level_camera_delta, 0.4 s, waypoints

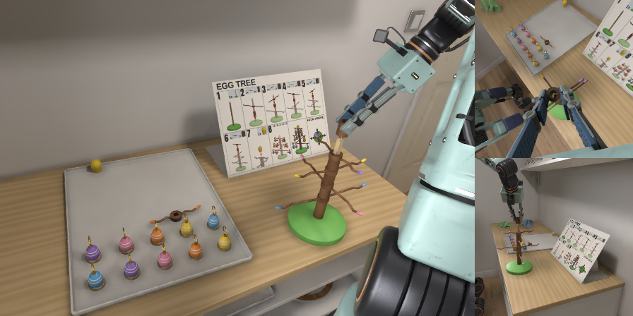R 273 341 663, -54 84 -2, -2 1 100, 25. Base. Camera 1424, 4 57 82, 100 -7 0

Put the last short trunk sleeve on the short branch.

R500517500500500500488 B500500500
